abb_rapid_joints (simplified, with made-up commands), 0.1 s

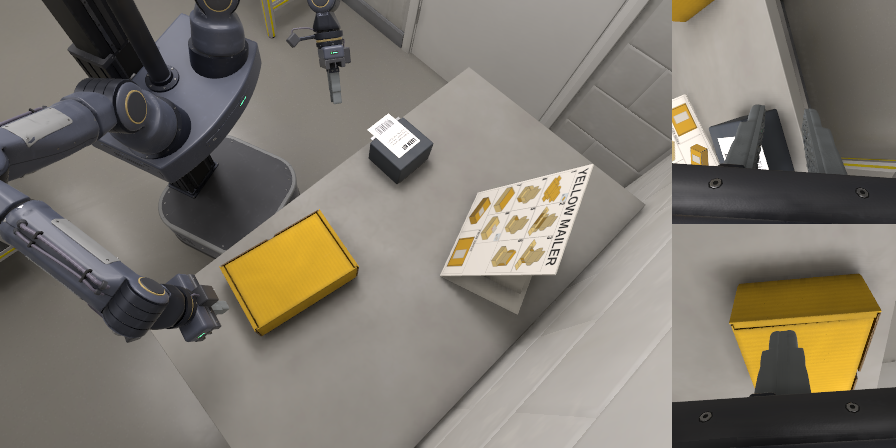R joints 71 37 58 80 -32 70 -74, 468 -456 148, 18 30 -94, -86 51 0, 0. L joints 41 25 41 128 8 9 21, 431 121 121, 41 -55 -73, -47 56 -68, 30. Torso joints 494. Base. Camera 745 -504 964, -17 35 -92, 89 45 0
T_ROB_R: MoveAbsJ [70.6,37.2,58.1,79.5,-31.7,69.7,-73.9], v10, fine, tool0;
T_ROB_R: g_MoveTo 0.0;
T_ROB_L: MoveAbsJ [40.5,25.5,41.1,128.1,8.1,8.8,21.0], v10, fine, tool0;
T_ROB_L: g_MoveTo 29.8;
Set_torso [493.6];
Set_base [0.0,0.0,0.0];

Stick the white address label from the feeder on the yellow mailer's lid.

T_ROB_R: MoveAbsJ [70.6,37.1,58.1,79.5,-31.7,69.8,-73.8], v10, fine, tool0;
T_ROB_R: g_MoveTo 0.3;
T_ROB_L: MoveAbsJ [55.6,41.5,53.9,133.0,3.0,-18.3,18.6], v800, fine, tool0;
Set_torso [492.4];
